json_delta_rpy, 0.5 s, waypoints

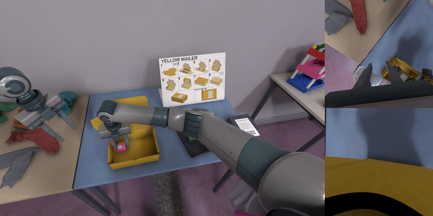R 572 100 808, 0 -1 -100, 2 -100 1, 50. L 564 281 991, 0 -14 -99, 72 -69 10, 50. Base. Camera 135 -14 1514, 67 -15 -73, -21 -98 0

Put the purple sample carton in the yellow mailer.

{"right": {"position": {"x": -0.5, "y": -8.4, "z": 66.8}, "rotation": {"roll": 0.0, "pitch": 0.0, "yaw": 0.2}}, "left": {"position": {"x": -0.4, "y": -1.6, "z": 0.8}}, "base": {"forward": 0.1, "left": 0.0, "turn_left": 0.0}}
